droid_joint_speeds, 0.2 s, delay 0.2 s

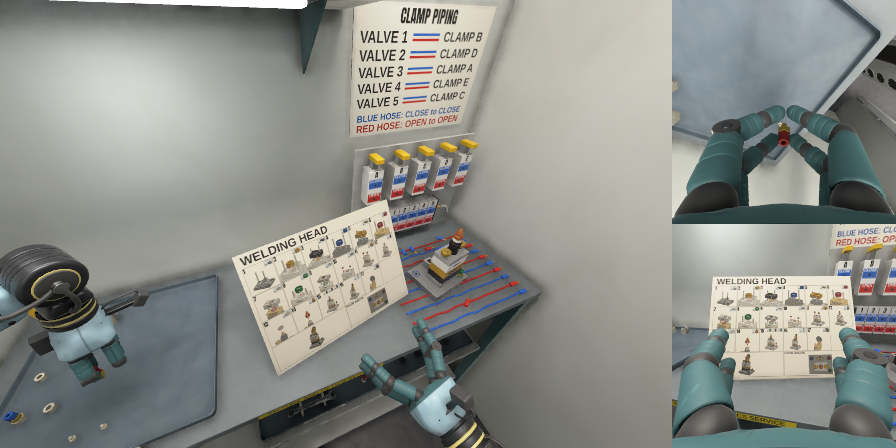R joints -38 37 -22 134 7 9 95, 357 -64 1011, 77 64 7, 64 -77 0, 112, tips 19 -66 131, 19 66 131, -19 66 131, -19 -66 131. L joints 93 116 -98 133 -98 97 -106, 246 458 1004, -13 11 -98, -55 -84 -2, 1, tips 19 10 129, 19 -7 128, -19 -13 130, -19 13 130. Torso joints 758. Base. Camera 135 15 1471, 77 12 -62, 16 -99 0

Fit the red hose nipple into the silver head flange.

[0.00, 0.00, 0.00, 0.00, 0.00, 0.00, 0.00, 0.00, 0.000, 0.000, 0.000, 0.000, 0.000, 0.000, 0.000, 0.000, 0.000, 0.000, 0.000, 0.000, 0.13, -0.32, 0.08, 0.12, 0.23, 0.17, 0.44, 1.00, 0.000, 0.000, 0.000, 0.000, 0.000, 0.000, 0.000, 0.000, 0.000, 0.000, 0.000, 0.000, 0.000, 0.000, 0.000, 0.00]
